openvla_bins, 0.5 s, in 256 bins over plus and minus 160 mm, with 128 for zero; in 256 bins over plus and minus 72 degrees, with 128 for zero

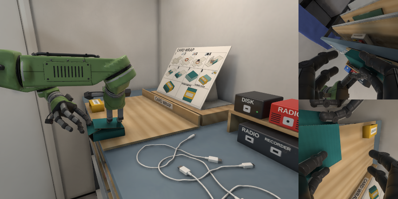R -142 31 685, -25 41 88, -22 -91 36, 79, tips 18 -48 147, 18 48 146, -18 48 146, -18 -48 146. L -249 91 638, 70 56 -44, 35 27 90, 40, tips 19 28 147, 18 -28 147, -18 -28 147, -18 32 148. Base. Camera 308, -3 -96 -27

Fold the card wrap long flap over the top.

128 131 129 128 124 128 166 128 128 128 128 128 128 128 128 128 128 128 128 128 128 128 128 128 128 81 128 128 128 128 128 128 128 128 128 128 124 127 128 128 128
